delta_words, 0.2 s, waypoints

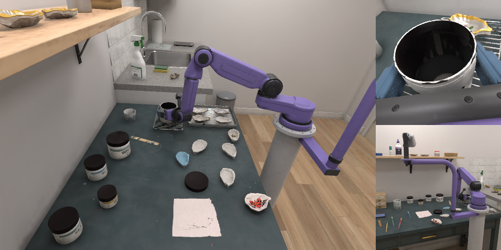R -73 548 976, -41 37 83, 90 0 45, 94. Camera 618, 3 54 84, 100 -6 0

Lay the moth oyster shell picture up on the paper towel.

R right 10 up 20 near 20 tipaway 0
